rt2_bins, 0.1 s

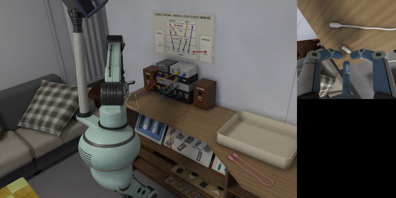R 414 447 41, 31 14 -94, -85 -40 -34, 22, tips 0 -19 133, 16 10 132, -17 10 133. Base. Camera -712 -991 923, 61 65 -45, 70 -71 -7

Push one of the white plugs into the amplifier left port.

0 128 128 128 128 128 128 198 128 110 135 128 128 128 128 128 128 128 128 128
